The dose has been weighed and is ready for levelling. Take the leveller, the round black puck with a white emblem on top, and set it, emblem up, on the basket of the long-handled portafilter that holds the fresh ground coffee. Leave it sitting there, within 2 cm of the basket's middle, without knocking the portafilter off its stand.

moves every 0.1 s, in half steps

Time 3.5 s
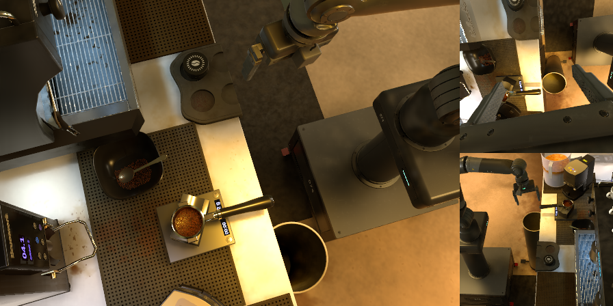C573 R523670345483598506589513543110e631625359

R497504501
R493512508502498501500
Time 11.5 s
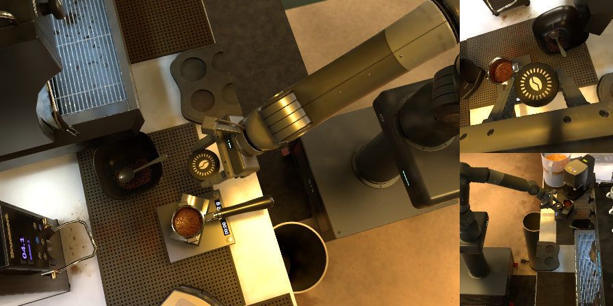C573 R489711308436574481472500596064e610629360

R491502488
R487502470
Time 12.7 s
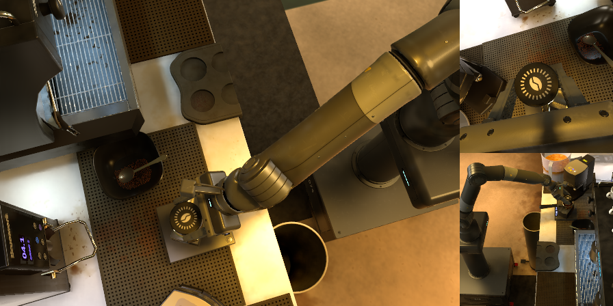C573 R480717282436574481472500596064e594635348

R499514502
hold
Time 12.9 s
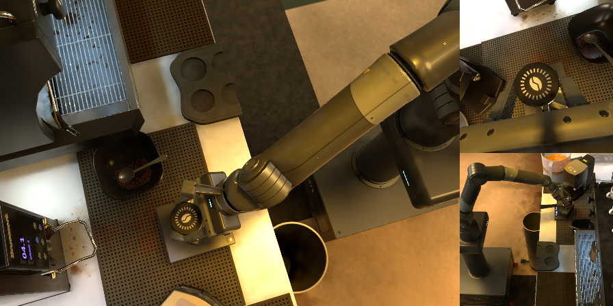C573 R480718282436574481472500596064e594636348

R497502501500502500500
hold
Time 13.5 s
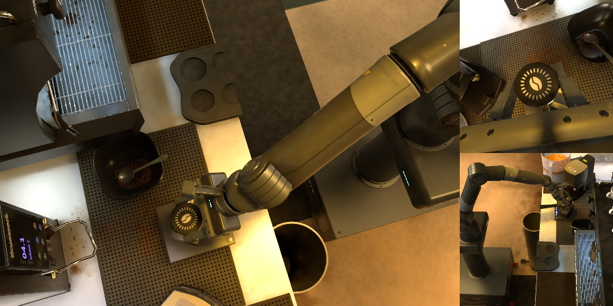C573 R480719282436574482472500596064e594636347

R497512503
R497512501
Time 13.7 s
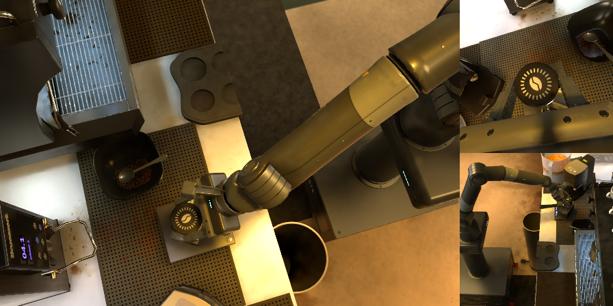C573 R480720282436574482473500596064e593636347

R497512501
R499512502
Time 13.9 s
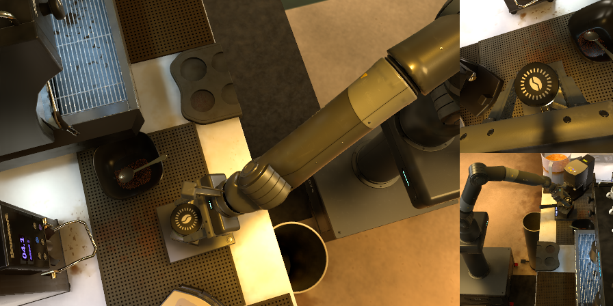C573 R480721282436574482472500596064e593636346

R499512502
R497512501
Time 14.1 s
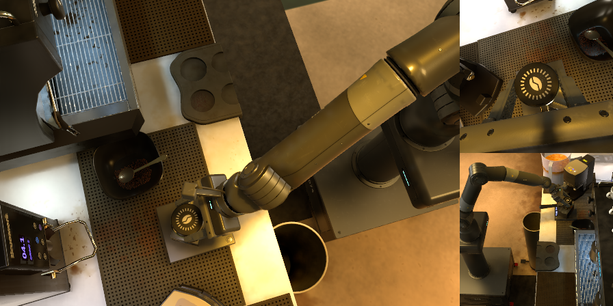C573 R481722282436574482472500596064e593636346

R497512501
R497514503
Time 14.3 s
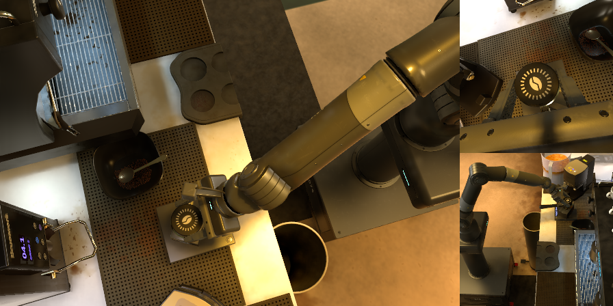C573 R480722282435574481472500596064e593636346

R497502501
R497502503
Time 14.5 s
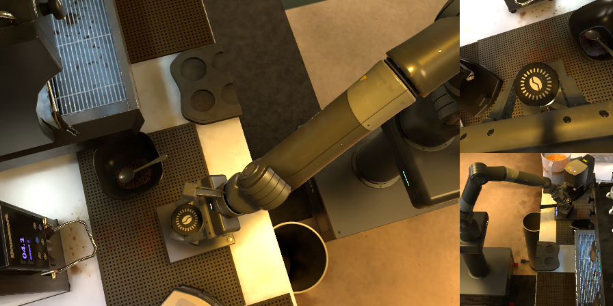C573 R481722282436574481472500596064e593636346

hold
hold
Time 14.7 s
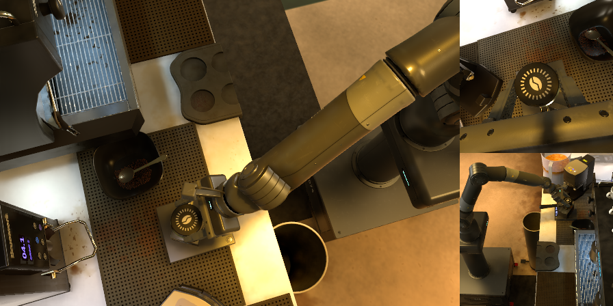C573 R480722282436574481472500596064e593636346

hold
hold
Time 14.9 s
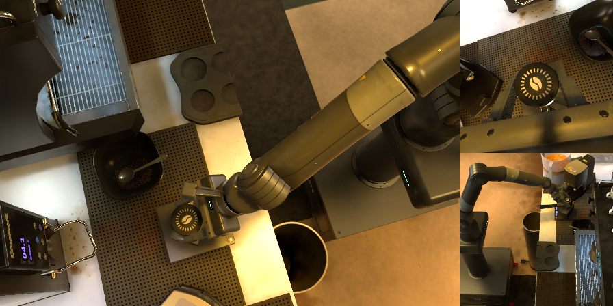C573 R480722282436574481472500596064e593636346

R497502503500500500540
R499502504500500500540
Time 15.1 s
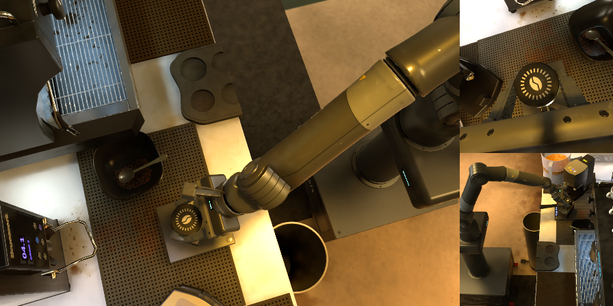C573 R480722282436574481472500596064e593636346

R499502502500500500540
R497502501500500500540
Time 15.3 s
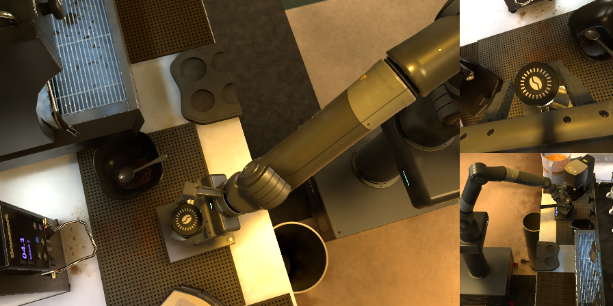C573 R481722282435574481472500596079e593636346

R497504501501500498535
hold
